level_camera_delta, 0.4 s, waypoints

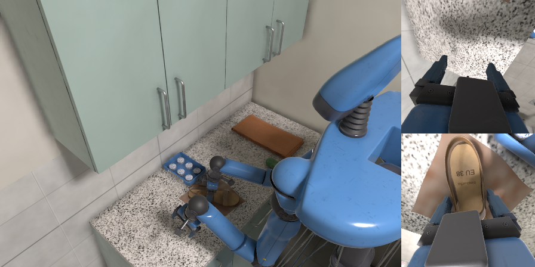R 4 1339 1074, -19 98 2, 8 0 100, 84. L -105 1204 807, -31 92 26, 67 40 -62, 94. Camera 2271, -2 66 75, 100 3 0

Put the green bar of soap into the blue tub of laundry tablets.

R530397505500502500500 L500500500
